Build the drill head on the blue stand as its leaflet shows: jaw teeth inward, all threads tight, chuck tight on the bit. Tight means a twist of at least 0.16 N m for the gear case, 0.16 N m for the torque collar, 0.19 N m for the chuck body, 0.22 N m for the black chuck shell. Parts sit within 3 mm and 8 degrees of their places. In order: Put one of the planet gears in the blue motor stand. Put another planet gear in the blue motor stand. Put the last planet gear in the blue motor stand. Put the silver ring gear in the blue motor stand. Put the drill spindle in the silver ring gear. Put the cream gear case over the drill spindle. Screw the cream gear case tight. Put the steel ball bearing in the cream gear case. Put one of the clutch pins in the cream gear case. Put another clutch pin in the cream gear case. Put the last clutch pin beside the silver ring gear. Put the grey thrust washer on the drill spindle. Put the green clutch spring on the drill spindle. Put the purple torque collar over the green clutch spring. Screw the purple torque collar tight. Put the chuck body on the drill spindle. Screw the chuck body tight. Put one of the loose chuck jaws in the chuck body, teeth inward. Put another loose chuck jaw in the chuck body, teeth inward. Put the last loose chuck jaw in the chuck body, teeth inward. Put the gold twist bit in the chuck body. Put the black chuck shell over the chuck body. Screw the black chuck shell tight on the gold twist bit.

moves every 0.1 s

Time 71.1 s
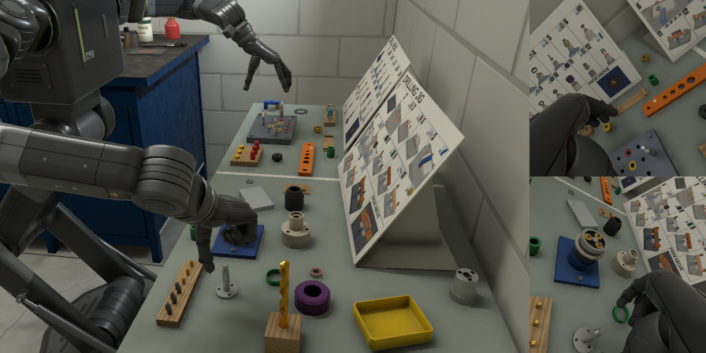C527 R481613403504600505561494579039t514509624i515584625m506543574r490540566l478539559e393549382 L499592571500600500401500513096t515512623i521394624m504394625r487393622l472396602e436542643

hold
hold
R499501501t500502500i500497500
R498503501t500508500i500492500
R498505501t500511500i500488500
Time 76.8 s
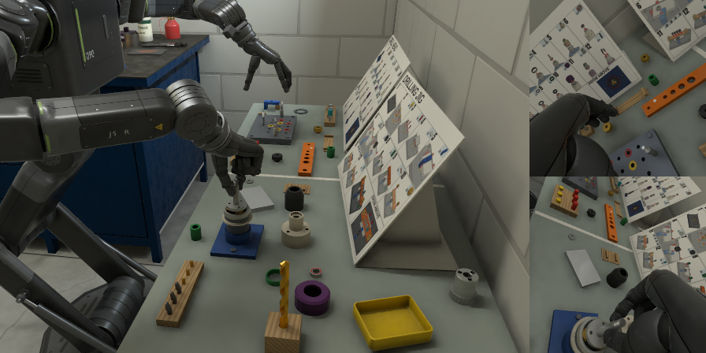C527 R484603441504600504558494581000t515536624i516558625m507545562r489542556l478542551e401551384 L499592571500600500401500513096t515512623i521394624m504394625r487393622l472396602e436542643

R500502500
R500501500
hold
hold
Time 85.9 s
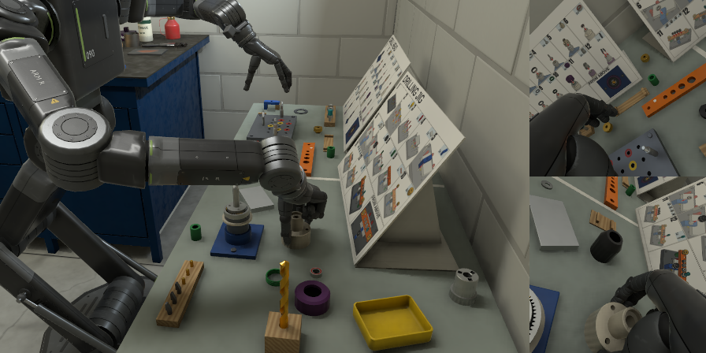C527 R513628442500600500550500587052t515512625i524579625m506580625r490540559l479539553e429567405 L499592571500600500401500513096t515512623i521394624m504394625r487393622l472396602e436542643

R499491500r500501498l500501498
R499476500e501487493
R498457499500505500500
R496443499500515500500r500501499l500501499
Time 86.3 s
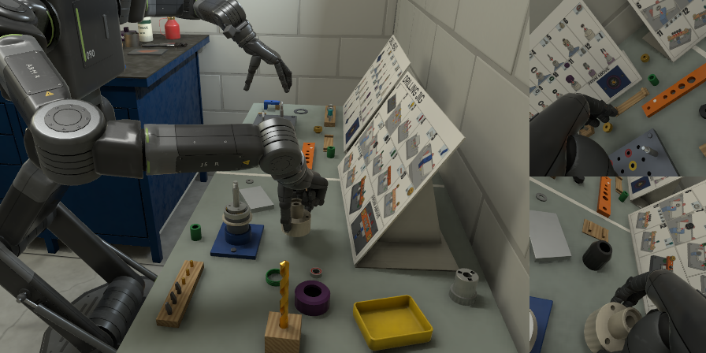C527 R513618442500600500553500585052t515512625i524579625m506579625r490541557l478540552e429563402 L500592571500600500401500513096t515512623i521394624m504394625r487393622l472396602e435542643

R488437499500526500500
R475436499500535500500
R460443499501539500500r499501499l500501499
R449451499501541500500
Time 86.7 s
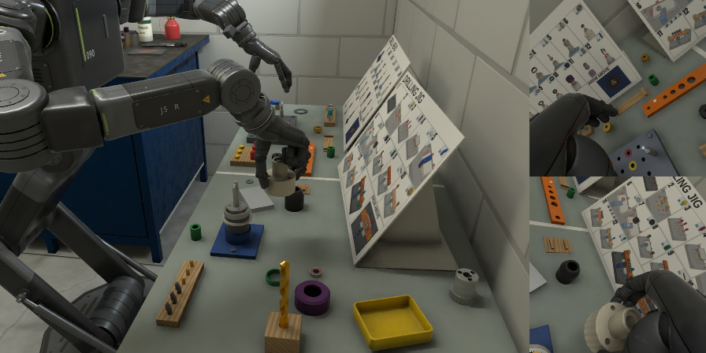C527 R502595441501600499585500553052t515512625i524579625m506579625r490542556l478541551e417552391 L499592571500600500401500513096t515512623i521394624m504394625r487393622l472396602e435542643

R446467500501539500500
R447488500501535501500
R458511500501526501500
R476526500501515501500
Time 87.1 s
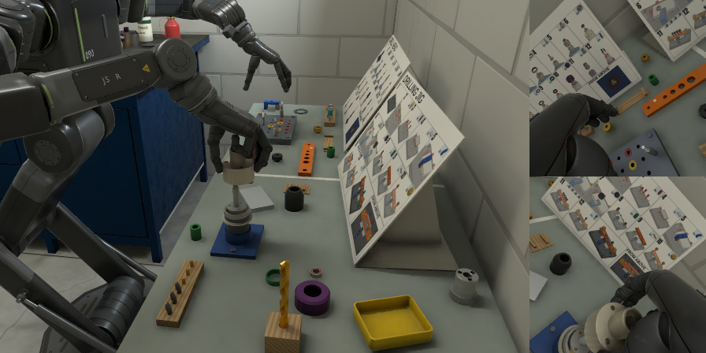C527 R484592441501600500599499514052t515512625i524579625m506579625r490542556l478542551e402547384 L499592571500600500401500513096t515512623i521394624m504394625r487393622l472396602e435542643

R492527500
R500517500
hold
hold
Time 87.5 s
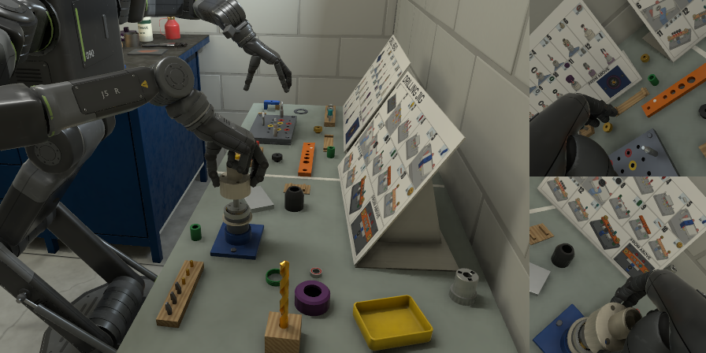C527 R484599441500600500599500512052t515512625i524579625m506579625r490542556l478542551e401549384 L499592571500600500401500513096t515512623i521394624m504394625r487393622l472396602e436542643

hold
R499499500
R499501501
R500504501
R500505501
R500506501
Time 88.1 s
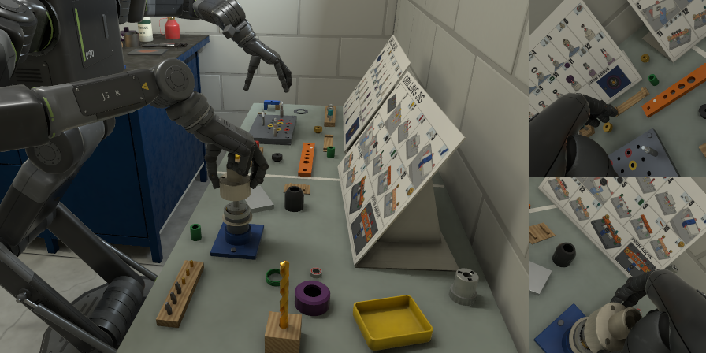C527 R484600441500600500599500512052t515512625i524579625m506579625r490542556l478542551e401550384 L499592571500600500401500513096t515512623i521394624m504394625r487393622l472396602e436542643

R500506501
R500506501499500500500
R500505501e502499500
R500505501
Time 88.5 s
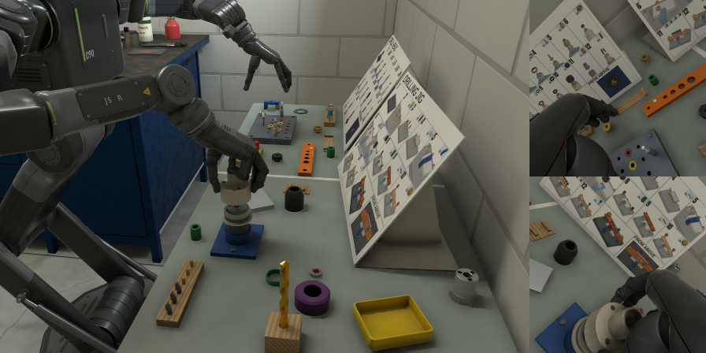C527 R484602441500600500599500512052t515512625i524579625m506579625r490542556l478542551e402550384 L499592571500600500401500513096t515512623i521394624m504394625r487393622l472396602e436542643

R500505500
R499506500
R499506500
R499506500
